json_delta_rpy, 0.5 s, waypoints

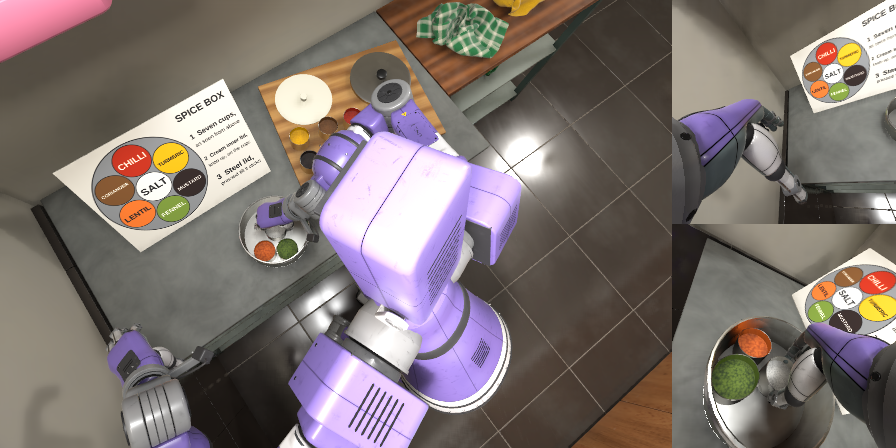R 411 -19 49, 0 0 -100, 83 56 1, 34, tips 15 13 124, 15 79 125, 6 45 63, -10 43 56. L 391 317 325, 0 0 -100, -100 0 0, 96, tips 15 12 123, 21 -106 124, 4 -106 125, -13 -107 122. Base. Camera 180 131 1060, 9 -24 -97, -84 -54 5

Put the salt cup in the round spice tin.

{"right": {"position": {"x": -4.3, "y": 6.7, "z": -6.0}, "grip": 0.21, "thumb": {"thumb_x": 0.9, "thumb_y": 11.2, "thumb_z": -1.1}, "index": {"index_x": 1.6, "index_y": -10.7, "index_z": -0.6}, "middle": {"middle_x": 0.0, "middle_y": -0.9, "middle_z": 0.6}, "ring": {"ring_x": 0.0, "ring_y": -0.9, "ring_z": 0.0}}, "left": {"position": {"x": 0.0, "y": -0.1, "z": -0.8}}, "base": {"forward": 0.2, "left": 0.2, "turn_left": 0.0}}
